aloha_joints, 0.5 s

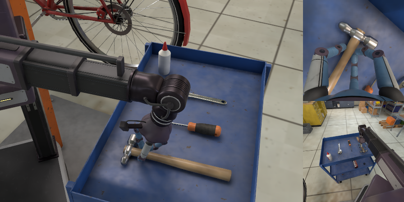R joints -54 114 114 -1 -107 -89, 421 483 827, -18 -24 -95, -80 59 1, 20, tips 0 -29 147, 9 9 142, -10 9 143. Torso joints 587. Camera 1003 281 1591, -68 26 -68, 35 94 1
[-0.950, 0.114, 0.114, -0.011, -1.863, -1.555, 0.14, 0.000, -0.029, 0.147, 0.009, 0.009, 0.142, -0.010, 0.009, 0.143, 0.587]

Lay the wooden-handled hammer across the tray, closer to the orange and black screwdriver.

[-0.950, 0.119, 0.119, -0.011, -1.907, -1.554, 0.37, 0.000, -0.035, 0.147, 0.028, 0.016, 0.146, -0.028, 0.017, 0.146, 0.587]
